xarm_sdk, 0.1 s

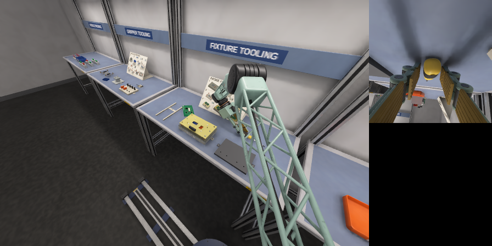R 845 118 888, -30 -76 -57, 93 -36 0, 46. Camera 55 246 1590, 66 32 -68, 43 -90 0
arm.set_servo_cartesian([845.4, 118.1, 887.7, -179.8, 55.2, 68.8])
arm.set_gripper_position(220)

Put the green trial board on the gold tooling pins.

arm.set_servo_cartesian([845.4, 118.1, 896.7, -179.9, 55.3, 68.7])
